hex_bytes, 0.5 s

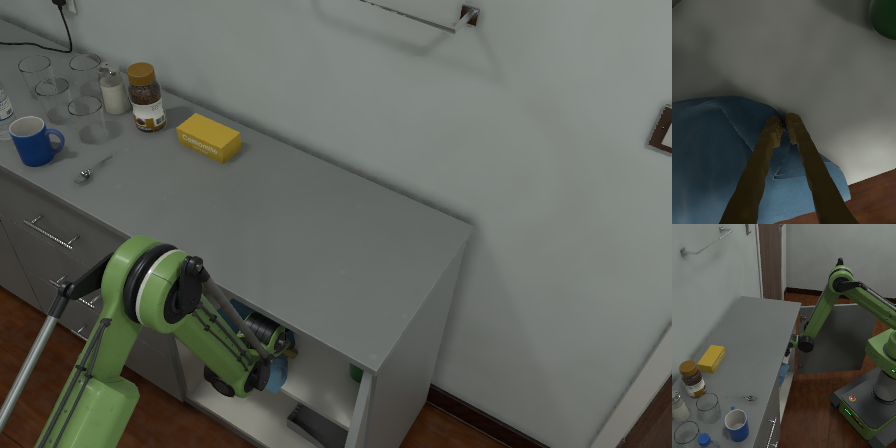R -71 1440 941, 20 89 41, 68 18 -71, 5. Camera 1893, 2 72 69, 100 -3 0

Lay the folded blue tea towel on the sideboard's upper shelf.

8308057E58198347CCEDF
